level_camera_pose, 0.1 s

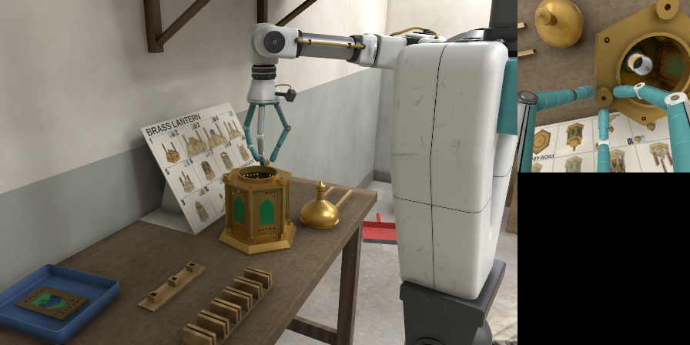R 13 328 1030, 0 100 0, -94 0 -34, 29, tips 0 -21 199, 18 11 199, -19 11 199. Base. Camera 511, 0 33 94, 100 1 0
R503582507500600500406500466029t500500500i500500500m500500500 B500500500

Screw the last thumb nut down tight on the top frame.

R503582507500600500447500415029
